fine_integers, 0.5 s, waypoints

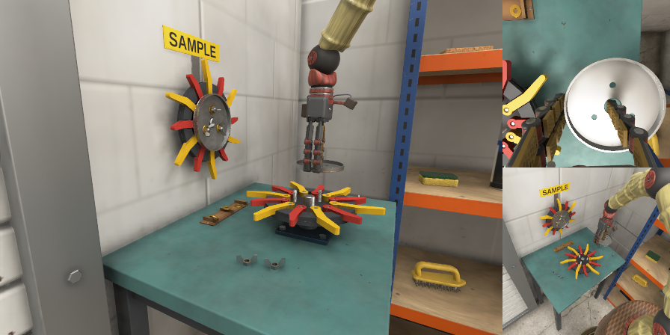R 558 -385 114, 2 5 -100, -9 -99 -5, 61. Base. Camera 430 372 260, 39 -90 -21, -92 -39 0
55769,-38466,11367,-30914,1410,-243,6060,0,0,0

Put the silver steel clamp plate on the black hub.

52947,-26519,12285,-30897,1401,-109,5501,0,-7,-3
